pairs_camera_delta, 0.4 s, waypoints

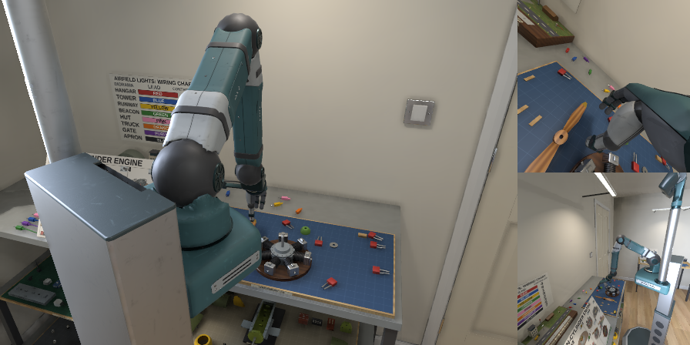R -10 124 1220, -2 88 48, 30 -45 84, 57, tips 15 11 125, 24 83 125, 6 82 125. Base. Camera 794, -1 -89 -47

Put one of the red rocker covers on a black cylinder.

position x=-90 y=-34 z=+124 rotation rx=+1.4 ry=-7.5 rz=+0.3 grip=-1 thumb thumb_x=+0 thumb_y=+0 thumb_z=+0 index index_x=+0 index_y=+0 index_z=+0 middle middle_x=+0 middle_y=+0 middle_z=+0 | base forward=+0 left=+0 turn_left=+0.0
